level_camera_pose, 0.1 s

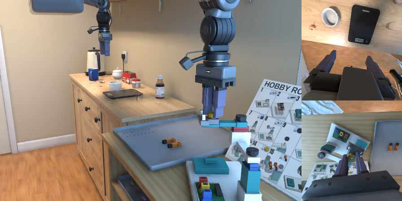R 164 217 695, 0 100 -1, -57 1 82, 26. L -279 158 1689, 0 100 0, 42 0 -91, 94. Base. Camera 441, 0 26 97, 100 0 0
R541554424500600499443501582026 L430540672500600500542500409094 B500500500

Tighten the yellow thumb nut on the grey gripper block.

R541554424500600500462500592000 L430539672
